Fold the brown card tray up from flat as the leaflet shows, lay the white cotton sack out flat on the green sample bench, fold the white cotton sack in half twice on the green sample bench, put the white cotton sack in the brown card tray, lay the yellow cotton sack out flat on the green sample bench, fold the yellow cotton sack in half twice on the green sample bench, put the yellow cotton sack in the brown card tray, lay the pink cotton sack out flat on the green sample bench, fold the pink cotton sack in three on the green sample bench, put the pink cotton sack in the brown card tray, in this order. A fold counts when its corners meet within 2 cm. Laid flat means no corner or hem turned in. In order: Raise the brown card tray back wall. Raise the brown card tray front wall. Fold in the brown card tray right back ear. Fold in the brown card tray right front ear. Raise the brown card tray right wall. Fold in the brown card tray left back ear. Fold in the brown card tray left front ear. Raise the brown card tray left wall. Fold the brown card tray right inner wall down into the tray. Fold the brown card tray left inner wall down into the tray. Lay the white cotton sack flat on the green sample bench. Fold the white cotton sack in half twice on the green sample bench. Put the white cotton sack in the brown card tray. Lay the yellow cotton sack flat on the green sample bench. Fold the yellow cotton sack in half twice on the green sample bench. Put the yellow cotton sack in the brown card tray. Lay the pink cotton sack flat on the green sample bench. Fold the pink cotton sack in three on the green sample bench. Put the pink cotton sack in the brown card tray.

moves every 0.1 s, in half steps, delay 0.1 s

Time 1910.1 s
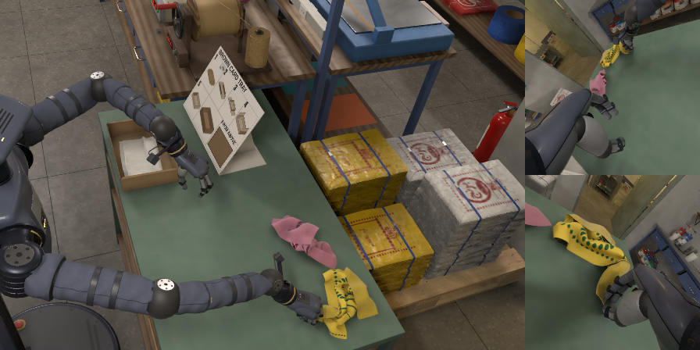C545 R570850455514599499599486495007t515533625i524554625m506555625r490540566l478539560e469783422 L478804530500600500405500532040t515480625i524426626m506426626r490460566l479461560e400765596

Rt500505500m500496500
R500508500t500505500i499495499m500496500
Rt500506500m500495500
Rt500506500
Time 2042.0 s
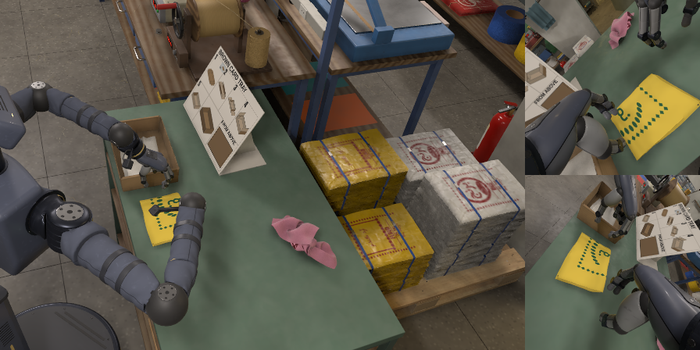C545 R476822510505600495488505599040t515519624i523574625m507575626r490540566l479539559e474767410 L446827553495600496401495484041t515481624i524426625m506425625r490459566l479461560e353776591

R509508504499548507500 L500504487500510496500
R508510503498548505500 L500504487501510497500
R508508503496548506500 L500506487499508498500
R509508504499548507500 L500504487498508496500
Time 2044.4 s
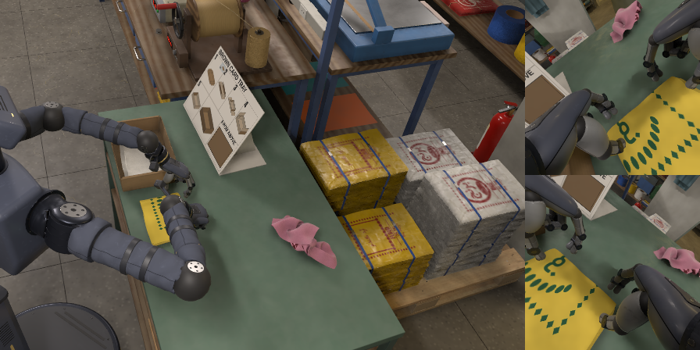C545 R476846528483598510578507562044t515517624i523576625m507576626r490540566l479539559e485777432 L462846561496598481402493483044t515483624i524424625m506424625r490459566l479461560e361788582

R500520500 L501520502
R500512500e503496505 L500512500
hold
R500498500
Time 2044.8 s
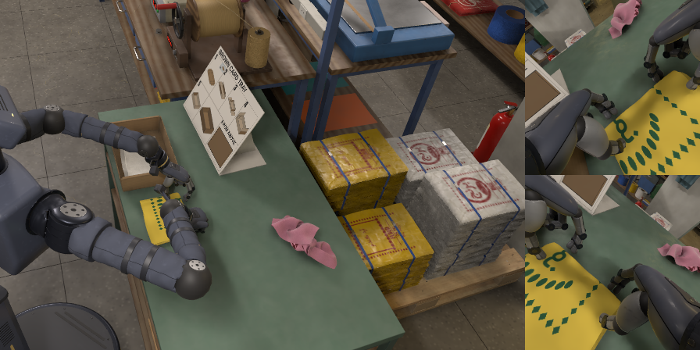C545 R476850528483598510578507562044t515517624i523576625m507576626r490540566l479539559e486777433 L462850562497598481402493482044t515483624i524424625m506424625r490459566l479461560e361791582

hold
R500500500502502499500
R499502498503502496500 L500500500503500496500
R499502498504502494500 L497502499503498492500
hold
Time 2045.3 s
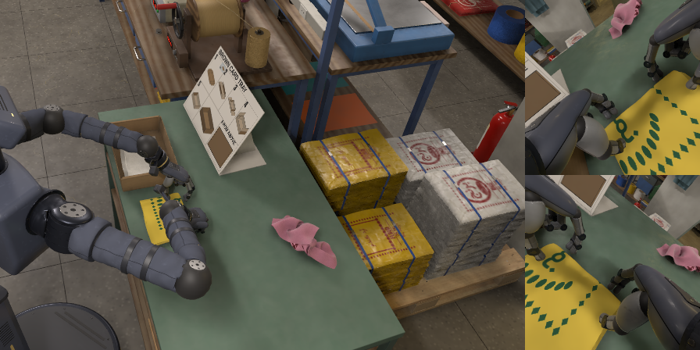C545 R476850528484598511579506562044t515517624i523576625m507576626r490540566l479539559e486777433 L462850562498598482402494482044t515483624i524424625m506424625r490459566l479461560e361791582

R498500501502500499500
hold
hold
hold
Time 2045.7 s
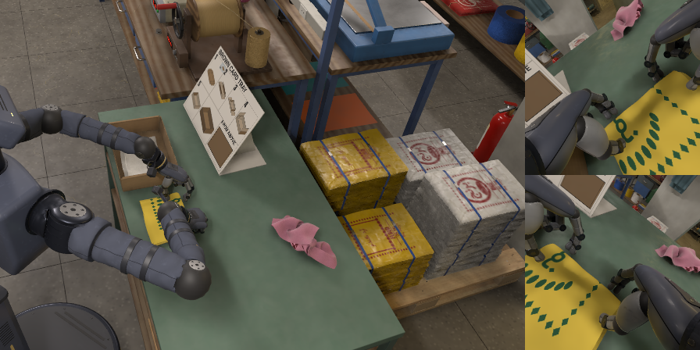C545 R475850528486598513579503561044t515517624i523576625m507576626r490540566l479539559e486777433 L462850562500598482402497481044t515483624i524424625m506424625r490459566l479461560e360792583

L500500500
R500502500 L500502500
R500504500
R498506501 L500502500
hold
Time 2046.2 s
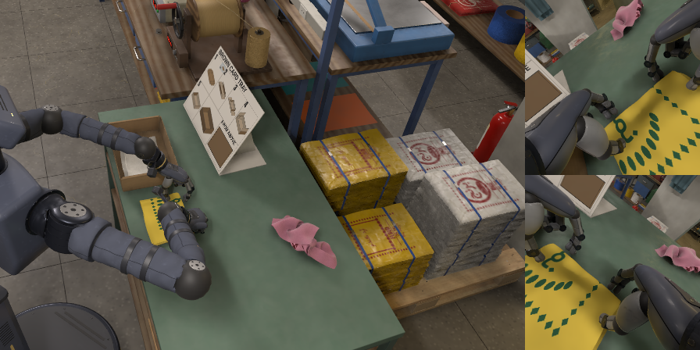C545 R476850528486598513579503561044t515517624i523576625m507576625r490540566l479539559e486777433 L462850562500598482402497481044t515483624i524424625m506424625r490459566l479461560e360792582

hold
hold
R497504499t500505500i500496500m500495500 L497500499t500495500i500504500m500504500
R494504496 L495500498
R493506495t500505500i500496500 L493500499t500495500i500504500m500504500
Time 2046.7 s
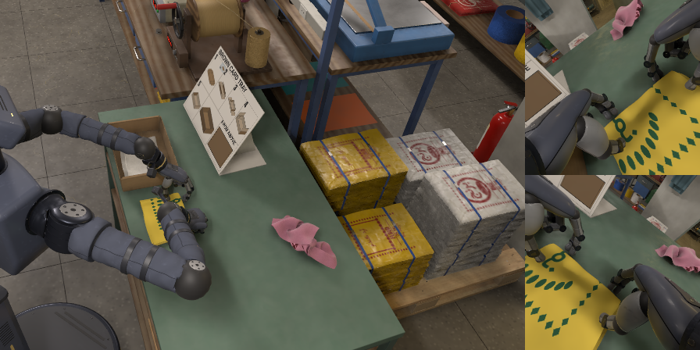C545 R475850528486598513579503561040t515519624i523574625m507574625r490540566l479539559e486778433 L462850561500598482402497482039t515480624i524426625m506426625r490459566l479461560e360792582

R493504495t500504500i500496500m500496500 L493500499t500496500i500504500m500504500
R493504495t500504500i500496500m500496500 L493502499t500496500m500504500
R493506495t500503500i500496500m500496500 L493504499t500496500i500504500m500504500
R493504495t500503500i500496500m500496500 L493502499t500496500i500504500m500504500
